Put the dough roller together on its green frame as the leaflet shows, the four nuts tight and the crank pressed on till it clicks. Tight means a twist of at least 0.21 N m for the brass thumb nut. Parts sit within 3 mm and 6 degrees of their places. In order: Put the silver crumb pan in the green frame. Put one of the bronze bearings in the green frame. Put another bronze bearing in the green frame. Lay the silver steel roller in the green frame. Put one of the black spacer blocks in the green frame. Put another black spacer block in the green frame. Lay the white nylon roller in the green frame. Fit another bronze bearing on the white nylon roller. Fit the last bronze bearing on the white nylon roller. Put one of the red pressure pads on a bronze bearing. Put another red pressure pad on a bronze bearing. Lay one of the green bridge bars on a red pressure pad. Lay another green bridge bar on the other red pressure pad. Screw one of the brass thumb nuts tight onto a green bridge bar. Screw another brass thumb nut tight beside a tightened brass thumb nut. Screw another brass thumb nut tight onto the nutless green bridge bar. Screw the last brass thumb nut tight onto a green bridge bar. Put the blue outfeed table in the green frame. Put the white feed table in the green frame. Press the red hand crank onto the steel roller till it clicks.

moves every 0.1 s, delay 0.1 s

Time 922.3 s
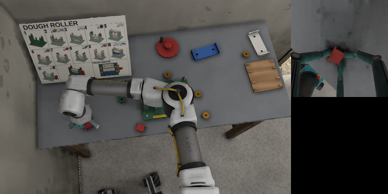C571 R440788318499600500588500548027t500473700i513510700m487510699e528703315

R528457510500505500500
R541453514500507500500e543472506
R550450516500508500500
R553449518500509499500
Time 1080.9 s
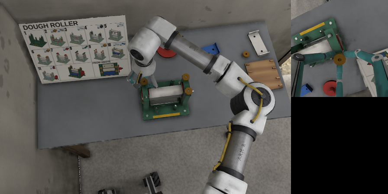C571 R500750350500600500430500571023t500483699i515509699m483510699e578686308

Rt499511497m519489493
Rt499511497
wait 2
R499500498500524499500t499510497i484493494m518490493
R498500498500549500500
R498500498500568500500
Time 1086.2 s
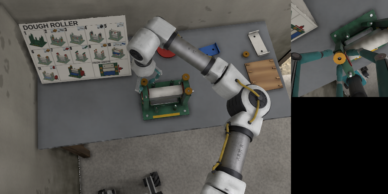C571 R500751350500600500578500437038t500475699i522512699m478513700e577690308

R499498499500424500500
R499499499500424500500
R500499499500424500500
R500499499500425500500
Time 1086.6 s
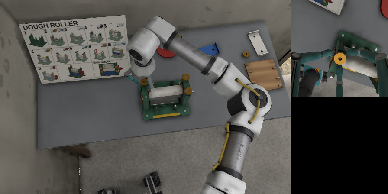C571 R500751350500600500597500522038t500475699i522513699m478513700e577689308

R500498499500425500500
R499498498500424500500
R500498498500424500500e503495499
R500499498500424500500
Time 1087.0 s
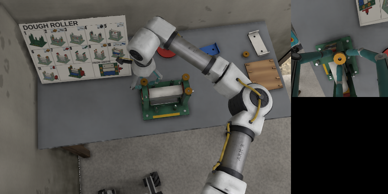C571 R500750351500600500543500590038t500475699i522513699m478513700e578688308

R500498499500424500500
R499498499500424500500
R499498498500424500500
R499499498500438499500
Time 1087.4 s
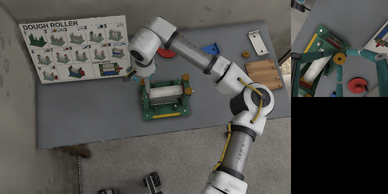C571 R500750351500600500456500590038t500475699i522513699m478513700e578687308

R499499498500462499500
hold
R499498499500495500500
hold
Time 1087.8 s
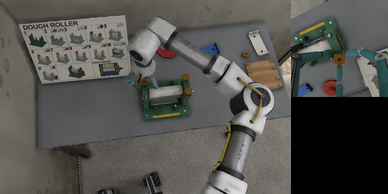C571 R500750350500600500429500571038t500475699i522513699m478513700e578687308

hold
hold
R499499499500501500500t500502500i498499500m503498500
Rt500505500i496498500m505497500
R500499499500502500500i496498500
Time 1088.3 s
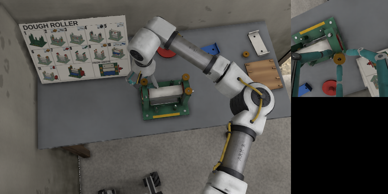C571 R500750351500600500429500571036t500476699i521512699m479512700e578687308

R500499499500506500500t500505500i496498500m505497500
R499499499500526500500t500504500i496498500m501500500
R499500499500549500500t500506498i491495497m510494496
R499500498500567500500t500513495i483490493m519489492
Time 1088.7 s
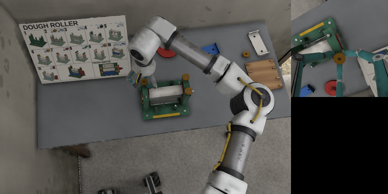C571 R500750351500600500442500582027t500481700i517510700m483511700e578687308

R499500499500574500500t500514495i483491493m519488492
R498499498500575500500t500514495i482490493m519489493e500501500
R498498499501576500500t500518494i476487490m523486490
R498498499501576500500t500520492i473485488m527484488
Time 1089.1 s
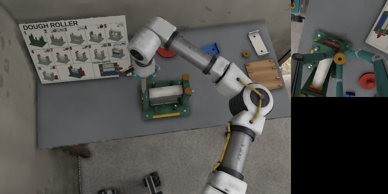C571 R500751351500600500524500597023t500483698i516509699m485509699e578688308

R499498499501576500500t500522492i471484487m529483487
R499498499500576500500t500521492
R499498499500576500500t500522492i471483486m530483486
R499498499500576500500t500521492
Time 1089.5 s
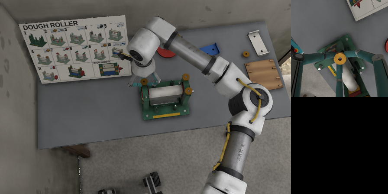C571 R500751351500600500591500542022t500483698i516509699m485509699e577689308

R500498498501576500500
R500498498501576500500
R500498499501576500500i470483486m529484487
R500498499500576500500e502501499
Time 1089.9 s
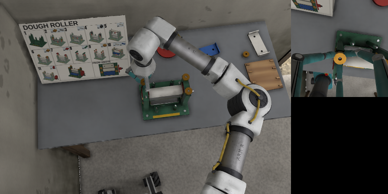C571 R500751350500600501589500455022t500483698i516508699m485509698e577691308

R500498498500576500500
R500498498500576500500
R500498498500576500500
R500498498500576500500
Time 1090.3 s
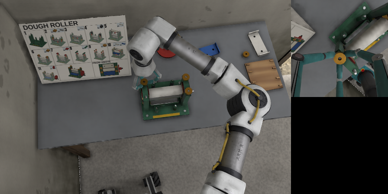C571 R500751351500600500520500402022t500483698i516508699m485509699e577691308

R500498497500576500500t500523492i469484486m529484487
R500498497500576500500
R500498497501576500500
R499498497500576500500
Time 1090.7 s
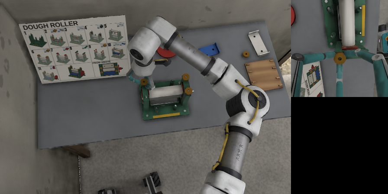C571 R500751351500600500435500424022t500483698i516509699m485508699e577693308

R499498497500576500500
R499498497500576500500t500521492i470484486m529485487
R499498497500571500500
R498498497500551500500
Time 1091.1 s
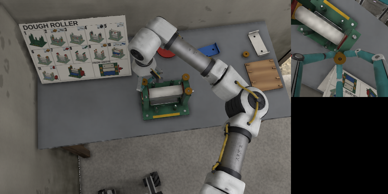C571 R500751351500600500401500513022t500483698i516509699m485509699e577695308

hold
Rt500522492i469483485m530484486
hold
hold
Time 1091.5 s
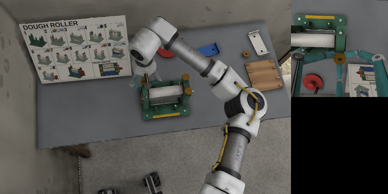C571 R500751351500600500407500536022t500483698i516509698m485508699e577696308

hold
Rt500511497i484491494m516492495
R498497498500494500500t500501500i500500501m500500501
R498497498500474500500t500499500i501500500m499500500
R499498498500450500500t500499500i502501500m499501500
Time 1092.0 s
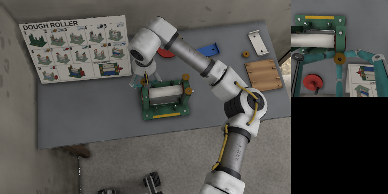C571 R500751351500600500406500533025t500482698i516510699m483509700e576695308

R499498498500433499500t500499499m500502499
R499498498500426499500t500498499i502501499m500502499
R499499499500425499500t500497499i502501499m499501499e503491500
R499499500500424500500t500498500i502501500
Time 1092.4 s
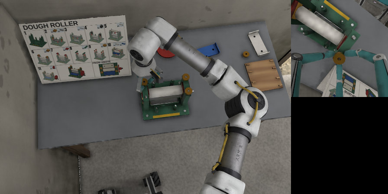C571 R500750350501600500409501459030t500479698i518511698m481510699e577694308

R499499499500424500500m498501500
R499499499500424500500t500499501i502501501m498502501
R499499499500424500500t500498502m498502501
R499499499500424500500
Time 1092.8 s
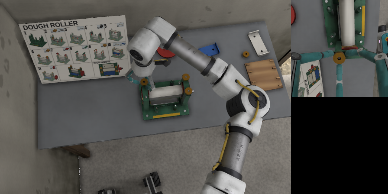C571 R500750350500600500476500403034t500477698i520512699m479512699e577691308

R500499498500424500500i501501500m499500500
R500499498500424500500t500499500m499500500
R499498498500424500500
R499498499500425500500
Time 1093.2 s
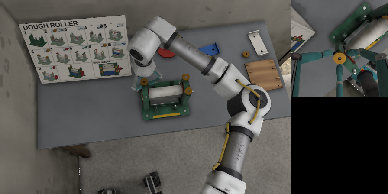C571 R500751350500600500561500421037t500475700i522513699m478512699e577690308

R499498499500425500500
R500498499500424500500
R500498499500424500500
R499498499500424500500
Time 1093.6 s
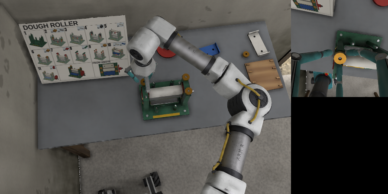C571 R500750351500600500600500498038t500474699i522513699m478512699e577689308

R499498498500424500500
R499499498500424500500
R500499498500424500500
R500499499500424500500
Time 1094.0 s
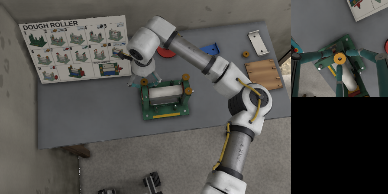C571 R500750351500600500554500584038t500474699i522513699m478512699e578688308

R499498499500424500500
R499498499500424500500e501495500
R499498499500424500500
R499498498500429500500
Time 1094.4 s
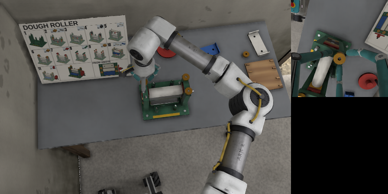C571 R500750351500600500479500598038t500474699i522513699m478512699e578687308

R499499498500449500500
hold
hold
hold
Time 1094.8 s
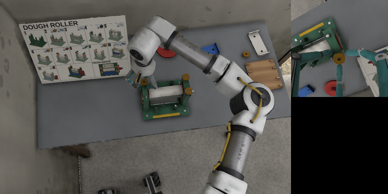C571 R500750351500600500430500572038t500474699i522513699m478512699e578686308

hold
hold
R500499498t500505500i497498500m504498500
R500499498500501500500
Rt500505500i497498500m504498500
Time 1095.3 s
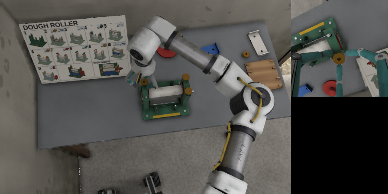C571 R500750350500600500430500572031t500478699i519511699m481511699e578687308

R500499499500506500500t500505500i497498500m504498500
R500499499500526499500i497498500
R499499498500550499500i497498501m500499500
R499499498500567500500t500508497i491495497m510493496
